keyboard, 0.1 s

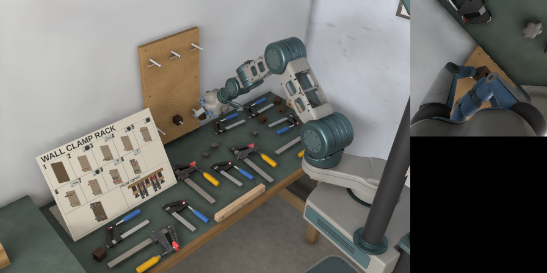R -7 987 1438, -49 75 45, -71 -4 -71, 26, tips 0 -20 158, -23 0 95, 0 25 162, 15 0 122. Base. Camera 1119, 0 61 79, 100 0 0

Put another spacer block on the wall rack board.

> x4
